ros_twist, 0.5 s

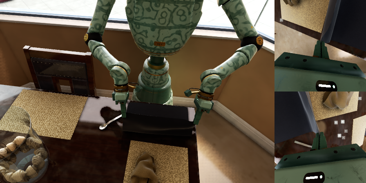R 502 -139 904, 50 13 -86, 87 0 50, 2. L 495 203 901, 49 -13 -86, -87 -1 -49, 2. Camera 1027 -29 1670, -66 -6 -75, -11 99 2

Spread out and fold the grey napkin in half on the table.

right_twist: {linear: {x: -0.131, y: -0.001, z: -0.074}, angular: {x: 0.00, y: 0.07, z: 0.02}}
right_gripper: {position: 0.000}
left_twist: {linear: {x: -0.136, y: 0.000, z: -0.073}, angular: {x: -0.01, y: 0.07, z: 0.02}}
left_gripper: {position: 0.000}
